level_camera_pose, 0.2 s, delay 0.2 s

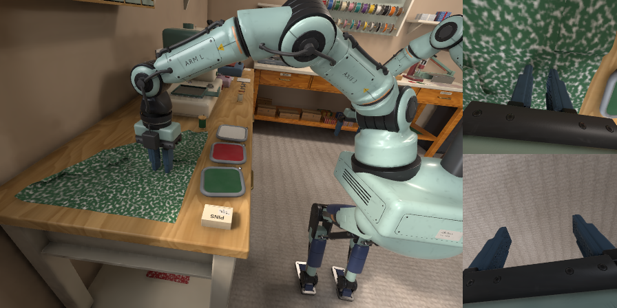R 612 433 918, 0 100 0, -100 0 10, 94. L -152 344 446, 1 100 0, 98 -1 -20, 24. Camera 1118, 5 55 84, 100 -9 0
R653608480500600500400500510094 L462586361501600500598499480024

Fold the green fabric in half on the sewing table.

L461587362501600500598499480014
